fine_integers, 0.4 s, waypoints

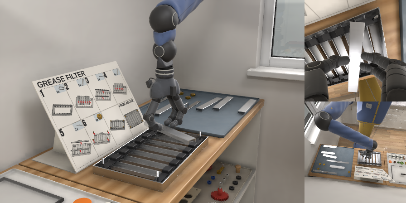R 632 41 78, 0 0 -100, -29 -96 0, 26, tips 0 -26 159, 15 23 160, -15 23 160. Base. Camera 56 973 488, 54 -80 -28, -83 -56 -1
63245,4131,7801,31054,-4642,-30,2612,0,-2580,15868,1517,2290,15981,-1517,2274,16010,0,0,0

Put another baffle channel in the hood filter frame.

63352,18047,7422,31405,1333,48,1162,0,-1788,15466,1517,1872,15813,-1517,1634,15751,0,0,1
